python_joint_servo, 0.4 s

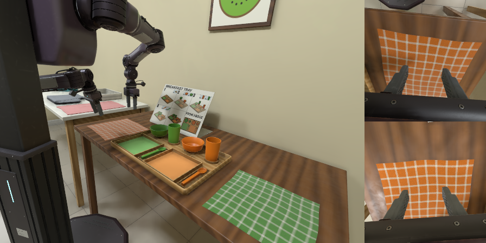R joints 81 10 -106 66 -70 -1 -5, 528 -44 127, 0 0 -100, -48 -88 0, 60. L joints -12 15 -45 121 53 -87 -35, 339 62 122, 22 -13 -97, 48 88 -1, 60. Torso joints 843. Base. Camera -496 -600 415, 93 19 -31, 22 -97 7
right.servo_j([1.410, 0.177, -1.855, 1.146, -1.223, -0.019, -0.080])
right.gripper.move(0.060)
left.servo_j([-0.203, 0.257, -0.790, 2.109, 0.927, -1.516, -0.610])
left.gripper.move(0.060)
torso.move(0.843)
base.move(0.000, 0.000, 0.000)

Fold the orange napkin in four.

right.servo_j([1.348, 0.153, -1.878, 1.075, -1.165, -0.040, -0.091])
left.servo_j([-0.233, 0.136, -0.690, 1.985, 0.856, -1.465, -0.699])
